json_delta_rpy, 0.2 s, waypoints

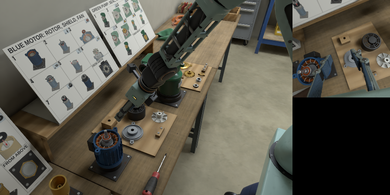R 581 27 159, 53 -1 -85, -1 -100 1, 62. Camera 167 527 719, 43 -67 -61, -84 -54 -1

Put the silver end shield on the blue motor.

{"arm": {"position": {"x": 1.6, "y": -15.6, "z": -25.0}, "rotation": {"roll": 0.3, "pitch": 2.5, "yaw": 6.5}}}
